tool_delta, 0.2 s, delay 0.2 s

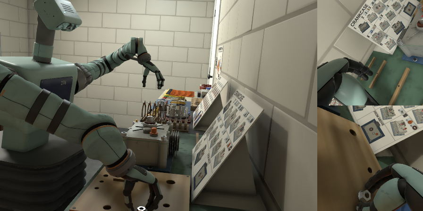R -21 346 591, 0 100 -1, 92 0 38, 28, tips 12 19 105, 17 60 105, 4 60 105. L -22 148 1288, 0 100 0, -89 1 46, 66, tips 13 0 105, 20 -79 106, 5 -78 105. Camera 1241, 1 18 98, 100 -6 0

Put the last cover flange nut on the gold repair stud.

R500500500500500500489t500506500i500496500m500495500 L500500500500500500501t500500500i500500500m501500500
